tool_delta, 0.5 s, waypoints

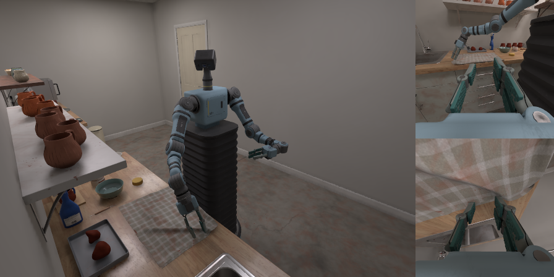R -70 733 725, 36 85 -37, 88 -18 44, 40. L 250 617 1178, -89 0 -45, -45 0 89, 36. Camera 1678, -2 39 92, 100 4 0

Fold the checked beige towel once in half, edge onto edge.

R505498510 L500500500
